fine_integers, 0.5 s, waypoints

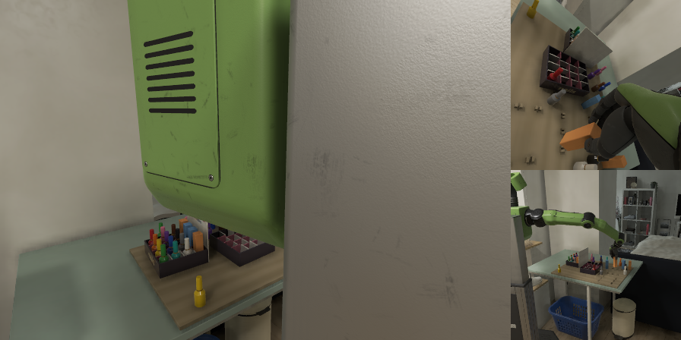R 328 -675 1011, 17 -19 -97, 76 66 0, 21, tips 15 29 125, 24 65 125, 7 64 126, -10 42 56. Base. Camera -127 218 1310, 59 -78 -22, -80 -60 0
32825,-67531,101126,12053,26434,-1560,2051,1550,2922,12458,2389,6529,12527,665,6416,12596,-983,4211,5594,0,0,0

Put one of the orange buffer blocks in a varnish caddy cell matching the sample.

33903,-65969,101126,11384,26768,-1296,578,1626,4171,12132,2247,6014,12349,565,5616,12196,-981,4215,5585,7,0,-11
